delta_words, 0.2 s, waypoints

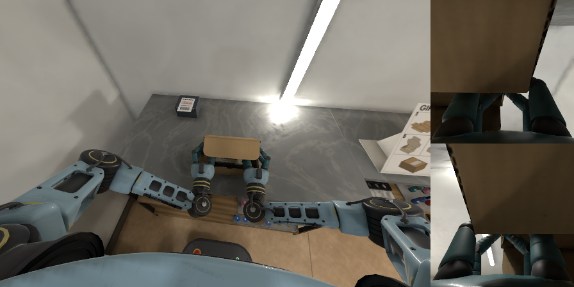R 160 494 333, 14 -9 99, -99 -4 14, 2, tips 19 -8 130, 19 10 129, -19 9 130, -19 -9 130. L -40 495 354, 5 -8 100, -100 5 6, 0, tips 19 8 130, 19 -4 131, -19 -5 129, -19 8 130. Base. Head 7 53. Camera 615, 0 80 60, 100 0 0

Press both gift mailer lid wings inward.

R right 0 tipaway 0 open 39t500474500i500524502m500523501r500473500 L right 2 tipaway 0t500479488i500532477m500523485r500469479 B500500500 E501500
